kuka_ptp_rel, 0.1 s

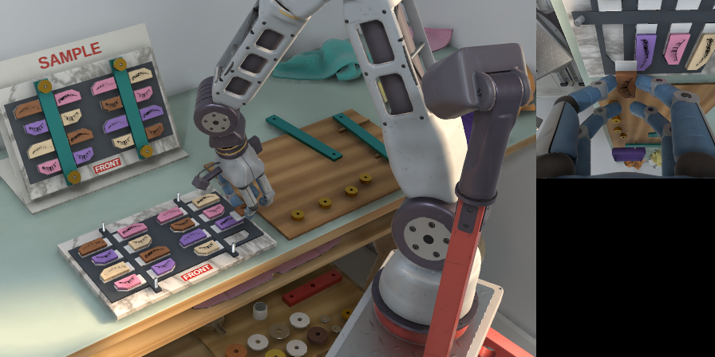R joints 0 21 131 -29 39 48, 659 -77 75, -13 -30 -95, 91 -42 1, 20, tips 19 -17 147, 18 19 147, -18 12 145, -18 -13 145. Torso joints 383. Base. Camera 94 1056 1051, 34 -73 -59, -89 -46 5

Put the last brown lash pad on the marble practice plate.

PTP_REL {A1 -0.82, A2 0.08, A3 0.28, A4 0.12, A5 -0.16, A6 0.79}
GRIP(5.4)
